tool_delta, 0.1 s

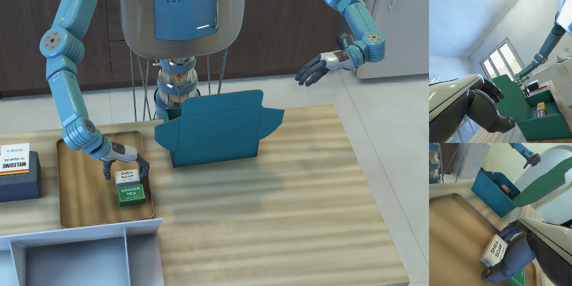R -181 1391 1173, 0 100 0, 98 0 20, 77, tips 15 1 124, 22 93 125, 4 93 126. L 316 1213 1390, -68 71 -20, 54 67 52, 47, tips 15 -15 125, 21 -78 126, 4 -78 125. Base. Camera 2222, 4 73 68, 100 -5 0

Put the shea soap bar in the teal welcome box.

R500496500500500500501t500499500i500500500m500500500 L500500500500500500499t500500500i500500500 B500500500
